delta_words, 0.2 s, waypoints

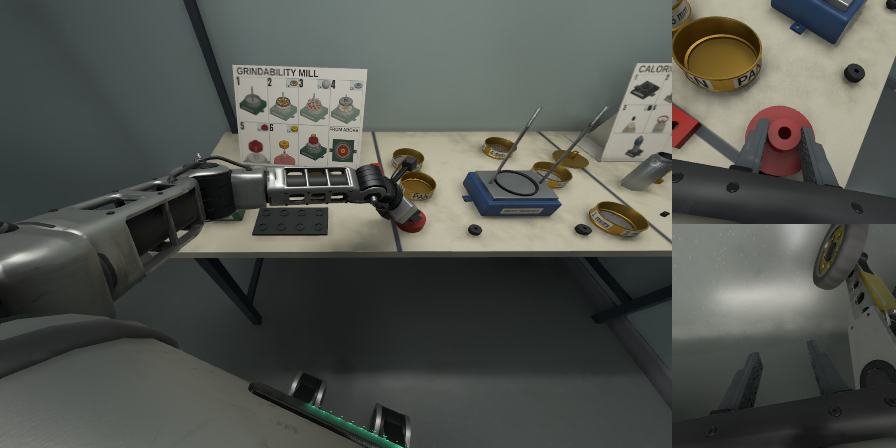R 327 785 -134, -4 98 20, -98 0 -19, 50. L 202 432 412, 65 70 29, 42 -1 -91, 33. Base. Camera 1273, 0 76 65, 100 0 0

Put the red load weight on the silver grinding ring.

R tipaway 1 L down 1 away 2 tipaway 0 close 10 B500500500
